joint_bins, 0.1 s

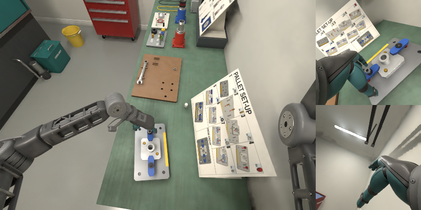R joints 86 12 -16 97 16 -72 24, 605 -151 1692, 90 23 -37, 38 -1 92, 96, tips 15 -12 123, 21 106 124, 4 106 125, -13 107 122. L joints 48 46 -64 109 83 -66 -39, 433 89 976, -1 4 -100, 2 100 4, 55, tips 15 1 124, 15 -95 125, 7 -44 74, -10 -40 66. Torso joints 450. Base. Head 6 60. Camera 226 7 1597, 49 5 -87, 11 -99 0

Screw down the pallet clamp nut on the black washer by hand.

128 128 128 128 128 128 128 255 128 128 128 128 128 128 128 128 128 128 128 128 126 130 129 130 128 131 130 146 128 128 128 128 128 128 128 128 128 128 128 128 128 128 128 128 128 128
